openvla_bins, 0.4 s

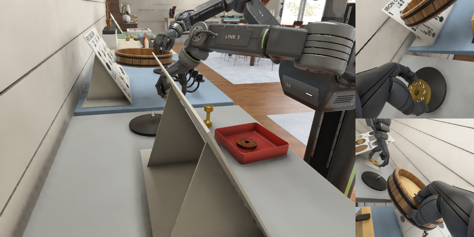R -58 -272 1064, -26 96 4, -51 -10 -85, 4, tips 13 31 103, 18 48 106, 2 47 105, -10 49 101, -23 56 91. L -14 -75 796, 0 91 41, 96 12 -27, 48, tips 13 -9 105, 20 -68 105, 4 -69 105, -8 -36 47, -18 -35 43. Base. Camera 366, 1 -91 -41

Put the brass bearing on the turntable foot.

128 128 128 128 128 128 0 128 128 128 128 128 128 128 128 128 128 128 128 128 128 128 103 138 134 128 128 128 104 128 128 128 128 128 128 128 128 128 128 128 128 128 128 128 128 128 128
